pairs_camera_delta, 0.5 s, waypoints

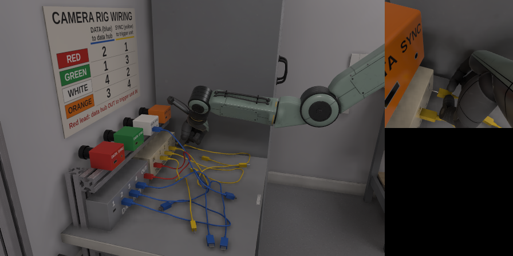R -36 70 1144, -41 84 36, 38 -20 90, 0, tips 22 42 128, 25 68 130, 8 54 76, -13 52 68. Camera 512, 0 -93 -36

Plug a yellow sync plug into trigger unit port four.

position x=-10 y=-2 z=+2 thumb thumb_x=+1 thumb_y=+8 thumb_z=-4 index index_x=+1 index_y=-8 index_z=-4 middle middle_x=+0 middle_y=-1 middle_z=+1 ring ring_x=+0 ring_y=+0 ring_z=+0
